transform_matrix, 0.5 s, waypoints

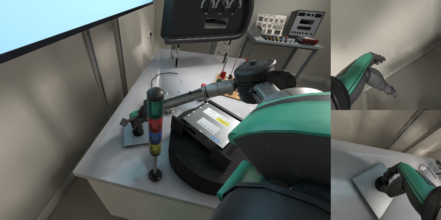R 521 -296 801, -1 0 -100, 100 -8 -1, 16, tips 14 32 124, 24 61 125, 6 64 125, -9 40 61, -20 39 55. L 450 280 888, -1 0 -100, -82 -57 1, 96, tips 15 12 123, 21 -106 124, 4 -106 125, -13 -107 122, -28 -104 102. Base. Head -42 38. Camera 100 -58 1348, 53 -53 -66, -67 -74 6
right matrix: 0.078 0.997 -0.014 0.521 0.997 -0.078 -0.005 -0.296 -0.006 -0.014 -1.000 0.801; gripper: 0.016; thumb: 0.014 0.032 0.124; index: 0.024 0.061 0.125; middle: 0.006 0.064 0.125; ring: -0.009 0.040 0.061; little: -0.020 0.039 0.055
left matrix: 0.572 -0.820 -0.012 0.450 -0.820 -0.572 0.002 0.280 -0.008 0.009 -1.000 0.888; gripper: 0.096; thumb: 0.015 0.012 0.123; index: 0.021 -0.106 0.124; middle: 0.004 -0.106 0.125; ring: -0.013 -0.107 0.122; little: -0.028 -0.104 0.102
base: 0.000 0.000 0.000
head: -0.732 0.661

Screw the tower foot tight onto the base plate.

right matrix: 0.941 0.338 -0.009 0.525 0.338 -0.941 -0.001 -0.295 -0.009 -0.002 -1.000 0.802; gripper: 0.000; thumb: 0.017 0.045 0.120; index: 0.023 0.055 0.124; middle: 0.006 0.057 0.123; ring: -0.010 0.041 0.057; little: -0.021 0.040 0.052
left matrix: 0.572 -0.820 -0.012 0.450 -0.820 -0.572 0.001 0.280 -0.008 0.009 -1.000 0.888
